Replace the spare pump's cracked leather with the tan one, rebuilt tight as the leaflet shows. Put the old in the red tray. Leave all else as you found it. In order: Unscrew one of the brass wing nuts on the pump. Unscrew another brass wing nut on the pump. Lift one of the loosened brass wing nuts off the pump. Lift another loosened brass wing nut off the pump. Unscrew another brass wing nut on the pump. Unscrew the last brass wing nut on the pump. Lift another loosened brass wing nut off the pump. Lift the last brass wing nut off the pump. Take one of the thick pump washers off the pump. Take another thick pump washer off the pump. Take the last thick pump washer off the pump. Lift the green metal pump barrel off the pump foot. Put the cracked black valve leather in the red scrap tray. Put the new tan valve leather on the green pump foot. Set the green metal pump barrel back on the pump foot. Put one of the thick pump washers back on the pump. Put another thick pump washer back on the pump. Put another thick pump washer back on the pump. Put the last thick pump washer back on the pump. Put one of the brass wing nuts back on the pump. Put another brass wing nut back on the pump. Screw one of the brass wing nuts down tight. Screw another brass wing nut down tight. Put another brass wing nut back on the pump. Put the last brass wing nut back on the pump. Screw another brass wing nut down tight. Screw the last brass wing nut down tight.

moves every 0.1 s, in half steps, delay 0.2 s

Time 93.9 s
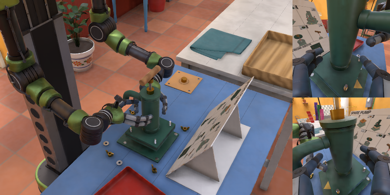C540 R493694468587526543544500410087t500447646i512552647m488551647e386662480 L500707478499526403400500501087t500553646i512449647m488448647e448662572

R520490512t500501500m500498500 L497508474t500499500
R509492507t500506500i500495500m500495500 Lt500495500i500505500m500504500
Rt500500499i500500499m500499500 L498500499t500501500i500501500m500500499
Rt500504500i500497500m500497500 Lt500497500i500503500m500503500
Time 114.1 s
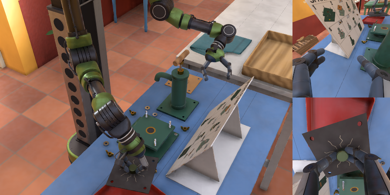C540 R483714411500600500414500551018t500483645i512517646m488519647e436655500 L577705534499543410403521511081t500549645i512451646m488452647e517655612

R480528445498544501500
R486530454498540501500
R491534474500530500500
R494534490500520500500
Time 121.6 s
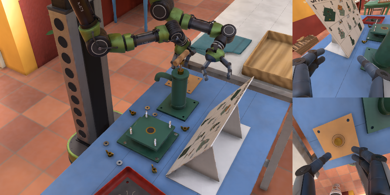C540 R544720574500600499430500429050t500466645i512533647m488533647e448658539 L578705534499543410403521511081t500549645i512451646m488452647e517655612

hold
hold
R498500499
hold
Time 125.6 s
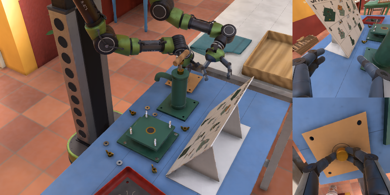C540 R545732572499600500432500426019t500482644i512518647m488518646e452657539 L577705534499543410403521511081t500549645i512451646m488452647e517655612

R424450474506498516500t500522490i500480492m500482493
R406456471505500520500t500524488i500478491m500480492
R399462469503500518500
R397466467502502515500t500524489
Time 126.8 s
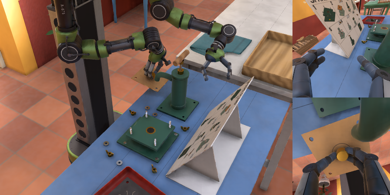C540 R500715552481598501432488428018t500482644i512518647m488518646e412661531 L577705534499543410403521511081t500549645i512451646m488452647e517655612

R436486409494502498500
R451488401493502494500
R468488393493502494500
R485488390494500492500
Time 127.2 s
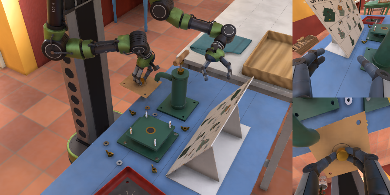C540 R489712536483599498431487429018t500482644i512518647m488518646e400659534 L577705534499543410403521511081t500549645i512451646m488452647e517655612

R504486389496500493500
R520486391498500491500
R534486393498500491500
R545488399500498492500
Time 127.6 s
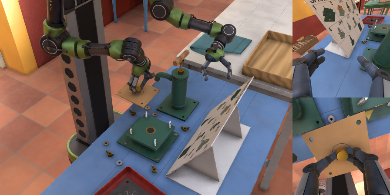C540 R489710515489599497430490430018t500483644i512518647m488518646e403659540 L577705534499543410403521511081t500549645i512451646m488452647e517655612

R553488401500498492500
R558490404500498492500
R560492407500498492500
R554494413502498492500
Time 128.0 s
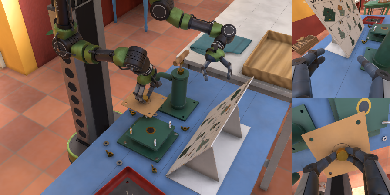C540 R497709500493600498430494429018t500483644i512518647m488518646e417662536 L577705534499543410403521511081t500549645i512451646m488452647e517655612

R546498417502498492500
R535502427502500492500
R526504437502500492500
R515502461
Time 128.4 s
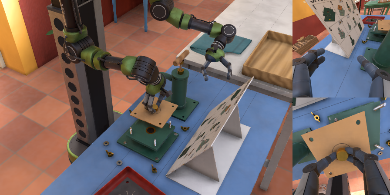C540 R506709485498600500431498428018t500483644i512518647m488518646e428662527 L577705534499543410403521511081t500549645i512451646m488452647e517655612

hold
R499498496
R498496499498500499500
hold
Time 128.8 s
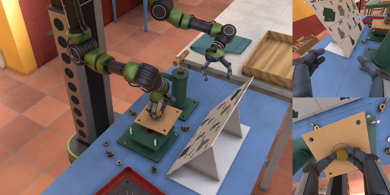C540 R508709480500600501431500428018t500483644i512518647m488518646e432661524 L577705534499543410403521511081t500549645i512451646m488452647e517655612

R498498499t500523490i500477490m500479491
R488500490498502501500
R479500479498504501500
R467500470495506503500
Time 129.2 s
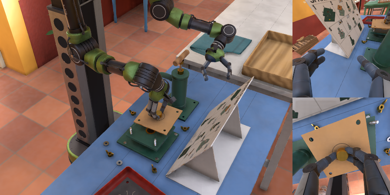C540 R508709479500600500430500428018t500482644i512518647m488518646e431661524 L577705534499543410403521511081t500549645i512451646m488452647e517655612

R464500467495508503500
R464502467495508503500
R470504473496506501500
R480508484498504501500
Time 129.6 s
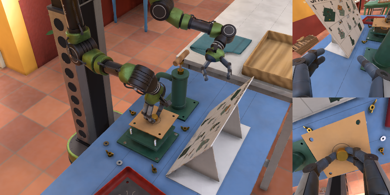C540 R502710473498600497427497432018t500482644i512518647m488518646e430661525 L577705534499543410403521511081t500549645i512451646m488452647e517655612

R491514495
R498516501
R499516502
hold
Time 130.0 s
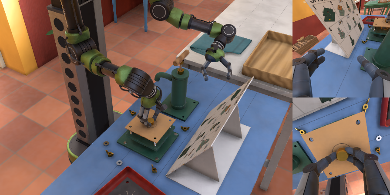C540 R500712471498600496426496433018t500482644i512518647m488518646e430661525 L577705534499543410403521511081t500549645i512451646m488452647e517655612

hold
hold
hold
R499506502
R499516502
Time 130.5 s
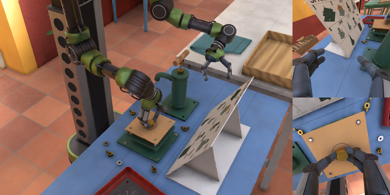C540 R500714471498600496426496433018t500482644i512518647m488518646e429661525 L577705534499543410403521511081t500549645i512451646m488452647e517655612

R498524501
R498524499
R498522499
R500518500
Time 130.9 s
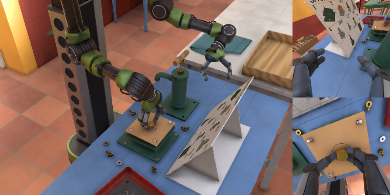C540 R500718471498600496426496433018t500482644i512518647m488518646e429661525 L577705534499543410403521511081t500549645i512451646m488452647e517655612

R499512502
R499508502
R498502501
hold
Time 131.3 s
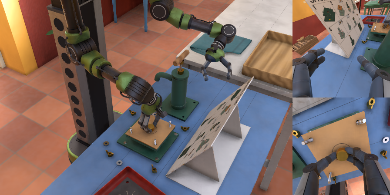C540 R500720471498600496426496433018t500482644i512518647m488518646e430661525 L577705534499543410403521511081t500549645i512451646m488452647e517655612

hold
Rt500512496i500488496m500489496 L498498501t500508500i500492500m500492500
Rt500500499i500499500m500499500 L496498501t500510500i500491500m500490500
R498496501t500498500i500501500m500501500
R498492501t500498500i500503500m500503500 L495500503
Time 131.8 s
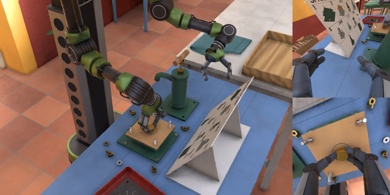C540 R500721471498600496426496433019t500482644i512518647m488518646e429661525 L577705534499543410403521511087t500553645i512448647m488448647e516655612

R498480501t500497500i500504500m500504500 L493500502
R498466499t500492500i500509499m500508499 L491502504498500501500
R499456502500496494500t500481500i500516499m500516500 L486502504497500503500
R499456504497490487500t500476501i500523500m500522500 L482504505
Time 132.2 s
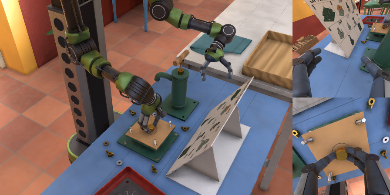C540 R500719471498600496426496433026t500478645i512521647m488522647e429661525 L577705534499543410403521511099t500559645i512443647m488442647e516656612

R501462511498482479500t500473500i500527500m500527500 L477506506497500503500
R501472519497476474500t500477500i500524500m500524500 L473508507497498503500
R503482526497472468500 L471510508496498505500
R503488528497470466500 L469510508496498505500
